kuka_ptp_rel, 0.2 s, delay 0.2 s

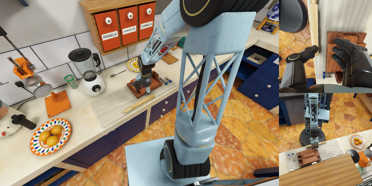R joints 6 18 13 129 -6 29 -11, 565 51 120, 9 3 -100, 92 37 9, 45, tips 0 -35 176, 30 33 178, 0 33 178, -30 33 178. Torso joints 551. Camera 14 189 796, 61 -12 -78, -20 -98 0

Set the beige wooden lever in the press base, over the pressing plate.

PTP_REL {A1 -1.29, A2 1.38, A3 -0.89, A4 1.86, A5 -1.06, A6 -3.31, A7 1.45}
GRIP(45.5)
